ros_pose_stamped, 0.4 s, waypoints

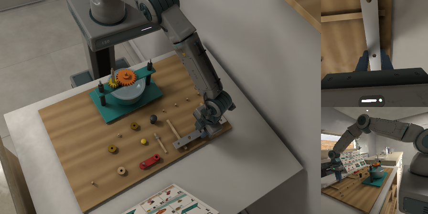R 694 101 39, 0 0 -100, 100 2 0, 28. Base. Camera 927 -333 954, -38 33 -87, 50 86 11
pose: {position: {x: 0.6943, y: 0.1005, z: 0.0387}, orientation: {x: -0.699, y: -0.715, z: 0.000, w: 0.000}}
gripper: {position: 0.0278}
base: {forward: 0.0000, left: 0.0000, turn_left: 0.000}

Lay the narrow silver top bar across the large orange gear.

pose: {position: {x: 0.6914, y: 0.0985, z: 0.1943}, orientation: {x: -0.699, y: -0.715, z: 0.000, w: 0.000}}
gripper: {position: 0.0000}
